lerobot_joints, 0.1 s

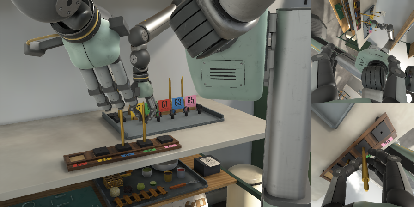R joints 104 54 -120 128 -70 -5 -24, 398 -260 137, 0 0 -100, -100 -7 0, 7, tips 0 -8 145, 23 22 147, 0 16 145, -23 22 147. L joints 55 143 -61 129 -40 85 -132, 205 366 450, 11 -88 -47, 24 -44 87, 126, tips 0 76 145, 23 -74 147, 0 -74 147, -23 -74 147. Torso joints 851. Base. Camera -36 872 527, 31 -91 -27, -95 -31 -3
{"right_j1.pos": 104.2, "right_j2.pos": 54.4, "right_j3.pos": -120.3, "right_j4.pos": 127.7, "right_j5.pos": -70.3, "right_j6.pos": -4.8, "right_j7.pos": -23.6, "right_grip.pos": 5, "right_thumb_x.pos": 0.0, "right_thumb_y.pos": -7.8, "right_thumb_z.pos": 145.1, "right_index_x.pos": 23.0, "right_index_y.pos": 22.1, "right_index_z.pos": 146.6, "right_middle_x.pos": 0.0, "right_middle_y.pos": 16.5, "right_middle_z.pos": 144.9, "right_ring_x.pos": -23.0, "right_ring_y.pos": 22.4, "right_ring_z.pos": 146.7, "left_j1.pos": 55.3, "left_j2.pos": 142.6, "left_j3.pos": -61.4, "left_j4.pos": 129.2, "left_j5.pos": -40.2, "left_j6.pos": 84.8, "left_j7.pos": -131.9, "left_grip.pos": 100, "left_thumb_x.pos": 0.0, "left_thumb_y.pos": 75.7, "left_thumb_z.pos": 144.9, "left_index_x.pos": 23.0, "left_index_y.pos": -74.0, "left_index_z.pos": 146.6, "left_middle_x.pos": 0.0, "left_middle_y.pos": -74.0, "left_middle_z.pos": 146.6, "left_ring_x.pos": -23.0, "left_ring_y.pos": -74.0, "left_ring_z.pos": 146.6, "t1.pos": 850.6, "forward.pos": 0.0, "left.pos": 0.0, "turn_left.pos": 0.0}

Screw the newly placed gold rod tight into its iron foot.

{"right_j1.pos": 102.9, "right_j2.pos": 55.1, "right_j3.pos": -118.5, "right_j4.pos": 127.8, "right_j5.pos": -71.5, "right_j6.pos": -4.9, "right_j7.pos": 3.6, "right_grip.pos": 0, "right_thumb_x.pos": 0.0, "right_thumb_y.pos": 2.6, "right_thumb_z.pos": 140.0, "right_index_x.pos": 23.0, "right_index_y.pos": 22.4, "right_index_z.pos": 146.7, "right_middle_x.pos": 0.0, "right_middle_y.pos": 4.2, "right_middle_z.pos": 140.6, "right_ring_x.pos": -23.0, "right_ring_y.pos": 22.7, "right_ring_z.pos": 146.8, "left_j1.pos": 55.4, "left_j2.pos": 142.7, "left_j3.pos": -61.3, "left_j4.pos": 129.2, "left_j5.pos": -40.2, "left_j6.pos": 85.0, "left_j7.pos": -131.7, "left_grip.pos": 100, "left_thumb_x.pos": 0.0, "left_thumb_y.pos": 75.7, "left_thumb_z.pos": 144.9, "left_index_x.pos": 23.0, "left_index_y.pos": -74.1, "left_index_z.pos": 146.5, "left_middle_x.pos": 0.0, "left_middle_y.pos": -74.1, "left_middle_z.pos": 146.5, "left_ring_x.pos": -23.0, "left_ring_y.pos": -74.1, "left_ring_z.pos": 146.5, "t1.pos": 849.6, "forward.pos": 0.0, "left.pos": 0.0, "turn_left.pos": 0.0}
